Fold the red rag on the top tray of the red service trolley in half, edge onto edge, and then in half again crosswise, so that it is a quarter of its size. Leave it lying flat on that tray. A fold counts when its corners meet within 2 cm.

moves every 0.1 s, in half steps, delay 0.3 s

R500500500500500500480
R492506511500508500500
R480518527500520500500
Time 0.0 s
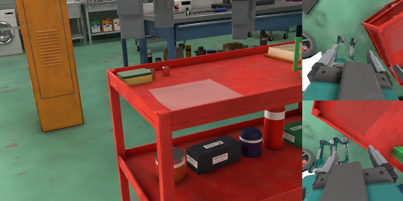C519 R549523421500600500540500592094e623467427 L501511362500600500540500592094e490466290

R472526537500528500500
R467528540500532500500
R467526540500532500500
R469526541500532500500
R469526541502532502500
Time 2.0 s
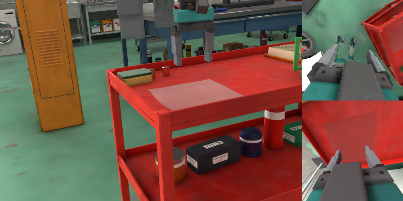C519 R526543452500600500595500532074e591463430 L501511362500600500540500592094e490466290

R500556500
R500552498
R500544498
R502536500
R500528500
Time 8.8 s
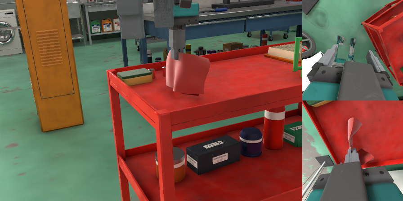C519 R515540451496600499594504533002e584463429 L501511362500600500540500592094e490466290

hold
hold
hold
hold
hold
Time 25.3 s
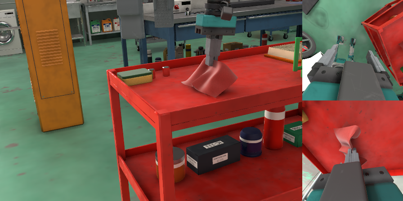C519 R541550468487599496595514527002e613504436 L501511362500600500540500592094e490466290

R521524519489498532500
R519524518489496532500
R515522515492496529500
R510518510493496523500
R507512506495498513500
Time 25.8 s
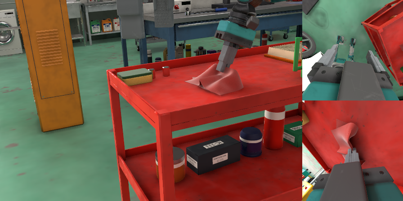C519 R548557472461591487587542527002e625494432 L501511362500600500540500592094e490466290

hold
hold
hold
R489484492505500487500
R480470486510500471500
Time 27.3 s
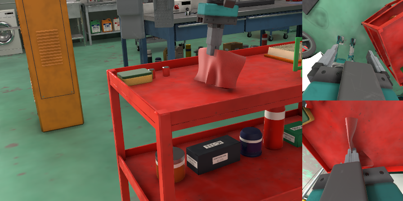C519 R539541468489599497595511528002e609505436 L501511362500600500540500592094e490466290

R430478463e439476498
R424492462e440474496
R422500463e440480492
R424500464e439488487
R424500462e434490484
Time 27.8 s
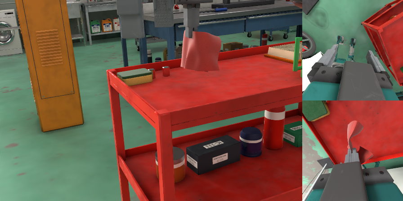C519 R524528459498600501596502526002e589502437 L501510362500600500540500592094e490466290

R422500461
R422500463
R422500463
R422502463
R422506463
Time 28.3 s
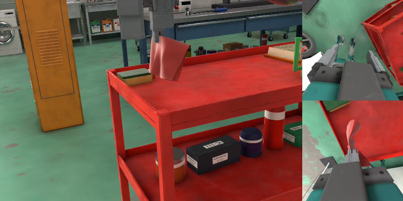C519 R502528448498600501596502527002e571498433 L501511362500600500540500592094e490466290

R421510465
R424514470
R436532474
R453552480
R473560490
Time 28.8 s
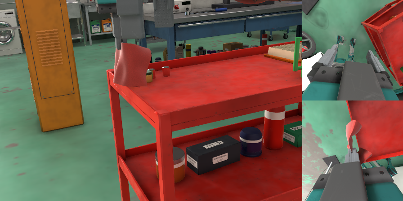C519 R480529438498600500596502526002e550495421 L501511362500600500540500592094e490466290

R490558498
R500548500
R502536500
R500520500
hold
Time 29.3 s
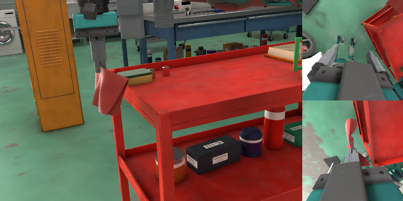C519 R469542434498600501596502527002e540498412 L501511362500600500540500592094e490466290

hold
hold
hold
hold
hold
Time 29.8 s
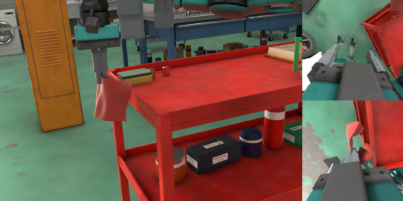C519 R469547434498600501596502527002e540501413 L501511362500600500540500592094e490466290

hold
hold
hold
hold
hold
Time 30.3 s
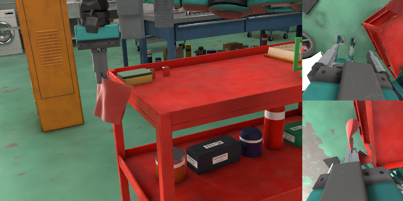C519 R469547434498600501596502527002e541501413 L501511362500600500540500592094e490466290

hold
hold
hold
hold
hold
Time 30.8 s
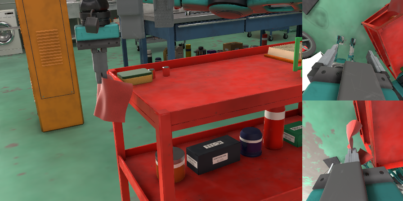C519 R469547434498600501596502527002e541501413 L501511362500600500540500592094e490466290

hold
hold
hold
hold
hold
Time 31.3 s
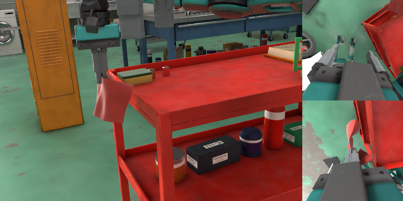C519 R469547434498600501596502527002e541501413 L501511362500600500540500592094e490466290

hold
hold
hold
hold
hold
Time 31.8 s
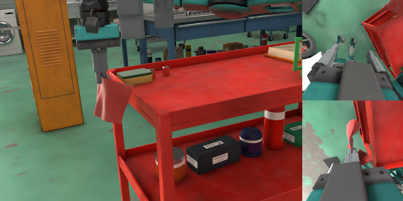C519 R469547434498600501596502527002e541501413 L501511362500600500540500592094e490466290

hold
hold
hold
hold
hold
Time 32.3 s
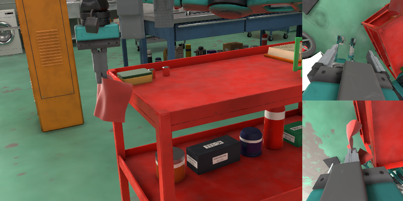C519 R469547434498600501596502527002e541501413 L501511362500600500540500592094e490466290

hold
hold
hold
R515500507500504498500
R532502513500508498500
R537504518500508498500
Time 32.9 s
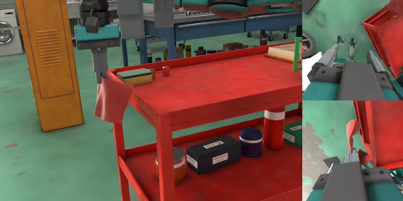C519 R469547434498600501596502527002e541501413 L501511362500600500540500592094e490466290

R535502517e537506530
R534502515498500500500e537502530
R533504517498498502500
R533506519498496502500
R533504517497494504500
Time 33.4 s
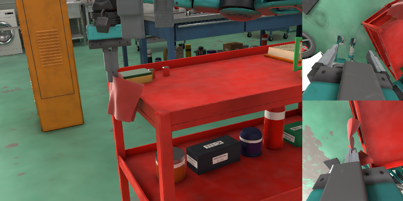C519 R476548437499600502598501522002e548503419 L501510362500600500540500592094e490466290

R534504515496494507500
R532504515495496513500
R530506514494496517500
R528506512492496519500
R527504510492496519500
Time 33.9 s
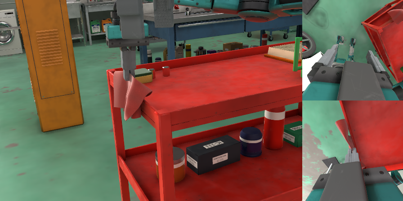C519 R486549442495600499596505526002e560506427 L501511362500600500540500592094e490466290

R523502507494498517500
R513500505
hold
hold
hold
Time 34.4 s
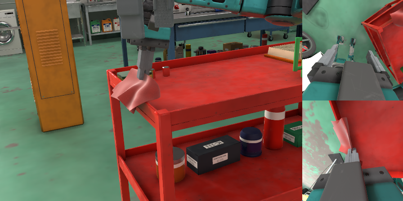C519 R493550445478597493593523528002e576510434 L501511362500600500540500592094e490466290

hold
R500500500500498502500
hold
R500500500500500500500
hold
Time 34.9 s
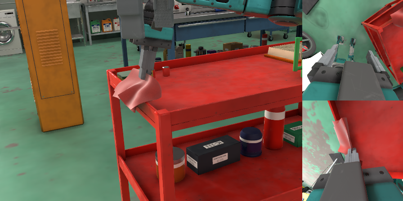C519 R494550445477597493593524528002e577510434 L501511362500600500540500592094e490466290

hold
hold
hold
hold
R507508506496500509500
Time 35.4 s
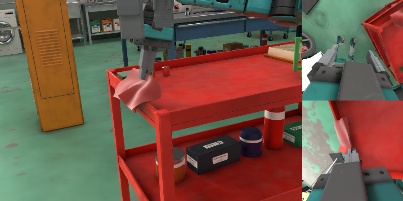C519 R494550445477597493593524529002e577510434 L501511362500600500540500592094e490466290

R514516509494498519500
R518516512493498523500
R516514511493498523500
R516516511494498519500
R516516511492498517500
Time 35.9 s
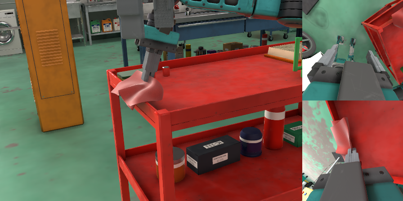C519 R496552446468594490590534529002e583511435 L501511362500600500540500592094e490466290

R516518511492498517500
R514518513494498517500
R514518511495498515500
R512516511496498511500
R507510507498500508500
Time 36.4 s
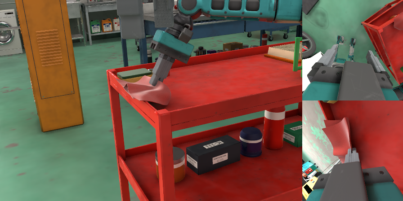C519 R500557449452586483582551527002e595513436 L501511362500600500540500592094e490466290

hold
hold
hold
R505494503502502488500
R511486506507506477500
R514484509508508473500
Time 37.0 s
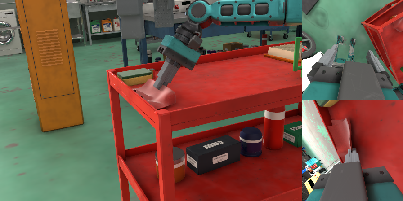C519 R502560451446582481577558527002e601514436 L501511362500600500540500592094e490466290

R516486510508510473500
R518486512507512475500
R518488510507512477500
R520488510505514476500
R518488510505514476500
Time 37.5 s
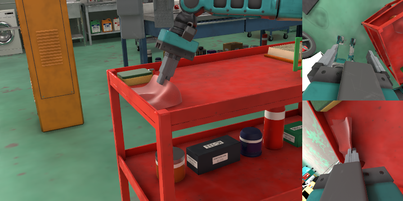C519 R505556453461591488588541524002e596512436 L501511362500600500540500592094e490466290

R511494506503508486500
hold
R502500500500500498500
R500500500
hold
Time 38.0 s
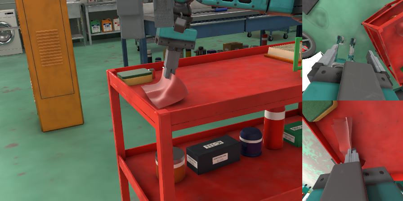C519 R510553456479598496596522516002e591510436 L501511362500600500540500592094e490466290

hold
R517502506500512500500
R534502511500524500500
R542500515500526500500
R541502517500524502500
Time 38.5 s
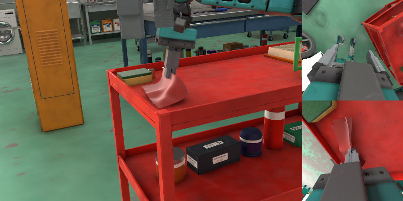C519 R510553456480598496597521516002e591510436 L501511362500600500540500592094e490466290

R539504518500522502500
R539504520500520502500
R536504524499518504500
R534506525501516504500
R531506529501510506500
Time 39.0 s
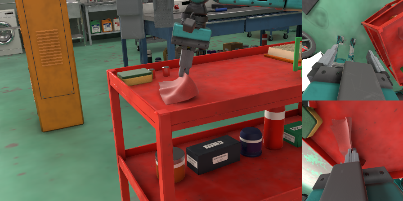C519 R520554460478598501597522494002e602508437 L501511362500600500540500592094e490466290

R528508532500502508500
R524508533502498511500
R519508535502498511500
R516508532502498509500
R513508525503498507500
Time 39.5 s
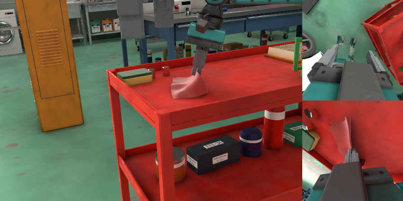C519 R530556468473596504595527483002e612504436 L501511362500600500540500592094e490466290

R509504514501498504500
hold
hold
hold
R495476493499494487500
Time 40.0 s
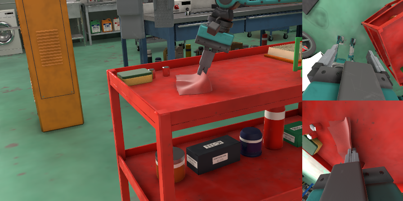C519 R534558475466594505593534486002e616502435 L501511362500600500540500592094e490466290

R491452486499486475500
R488442481498484469500e434508511
R486438481498484469500e427500509
R479432475499480475500
R474432468500474480500
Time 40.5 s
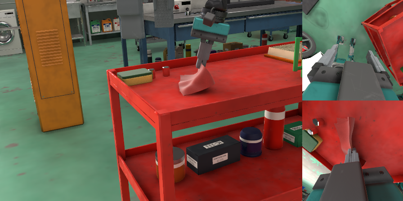C519 R532551473477597502597523492002e611504436 L501511362500600500540500592094e490466290

R467436463501472484500
R458444459500474488500
R444460454502480492500e440480494
R437476450501488496500e444476493
R433488449500494500500e449476491
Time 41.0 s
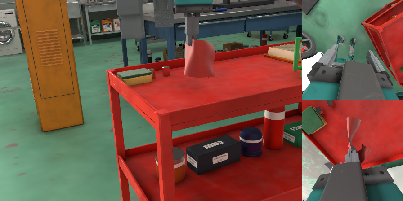C519 R525533464497600500599503514002e592502438 L501510362500600500540500592094e490466290

R429498449500496502500e447482489
R429500447500494502500e442492484
R429500449500494500500
R429500449500494500500
R429502449
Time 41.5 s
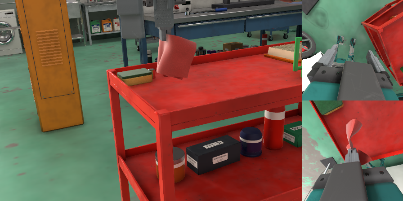C519 R507528450500600500597500523002e576497435 L501511362500600500540500592094e490466290

R429504451500496500500
R428506454500496500500
R425512458500496502500
R427518460
R439538467
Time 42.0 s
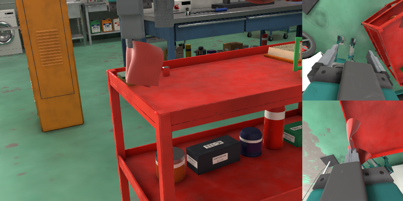C519 R487529436501600500596500528002e558496427 L501511362500600500540500592094e490466290

R454558474502498500500
R474574487
R491580496
R500574502
R502562502e507522506
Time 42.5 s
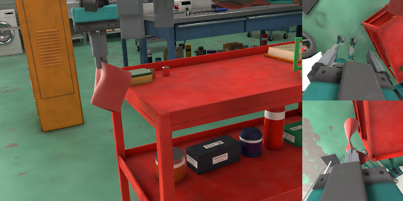C519 R470539427500600500596500530002e542497414 L501511362500600500540500592094e490466290

R500548500e502514502
R502536500e504518501
R509520504
R519506508500498500500
R524500511500496500500
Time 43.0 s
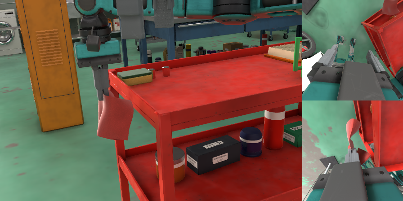C519 R470557427500600500596500529002e542505414 L501511362500600500540500592094e490466290

R525500509
R525500509498496500500
R525502509
R522502511500498500500
R522500511500496500500
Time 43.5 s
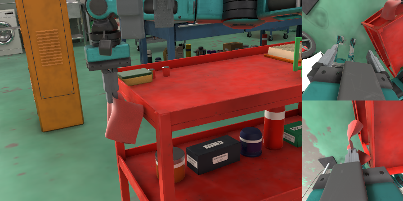C519 R476558430500600500595500531002e548508419 L501511362500600500540500592094e490466290

R523500509
R521500508
R513500505
R504500503500498500500
hold
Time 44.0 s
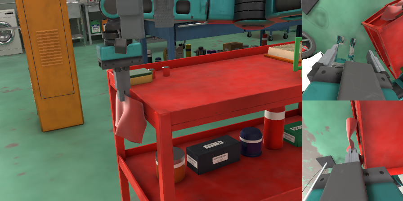C519 R482559432500600500594500534002e555509424 L501511362500600500540500592094e490466290

hold
hold
hold
hold
hold
